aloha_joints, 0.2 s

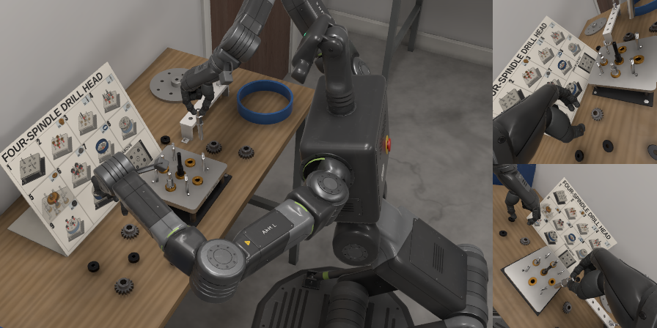R joints 150 18 -98 112 -79 78 -93, 397 20 253, 0 -1 -100, 99 11 0, 0, tips 15 38 124, 16 57 125, 7 45 63, -10 42 56, -22 42 51. L joints 118 63 -95 98 113 -66 -22, 518 260 142, -1 0 -100, -57 82 0, 34, tips 15 -22 124, 24 -71 125, 6 -71 125, -10 -40 66, -21 -39 60. Torso joints 180. Camera -45 1357 1391, 17 -71 -68, -97 -23 0
[2.057, 1.105, -1.653, 1.703, 1.973, -1.150, -0.383, 0.35, 0.015, -0.022, 0.124, 0.024, -0.071, 0.125, 0.006, -0.071, 0.125, -0.010, -0.040, 0.066, -0.021, -0.039, 0.060, 2.624, 0.318, -1.710, 1.947, -1.377, 1.370, -1.630, 0.00, 0.015, 0.038, 0.124, 0.016, 0.057, 0.125, 0.007, 0.045, 0.063, -0.010, 0.042, 0.056, -0.022, 0.042, 0.051, 0.180]

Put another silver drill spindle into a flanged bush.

[2.058, 1.104, -1.653, 1.704, 1.974, -1.149, -0.382, 0.36, 0.015, -0.022, 0.124, 0.024, -0.072, 0.126, 0.006, -0.072, 0.126, -0.010, -0.041, 0.065, -0.021, -0.039, 0.059, 2.616, 0.184, -1.696, 1.867, -1.377, 1.363, -1.573, 0.00, 0.017, 0.048, 0.121, 0.018, 0.047, 0.121, 0.007, 0.045, 0.063, -0.010, 0.042, 0.057, -0.021, 0.041, 0.052, 0.180]
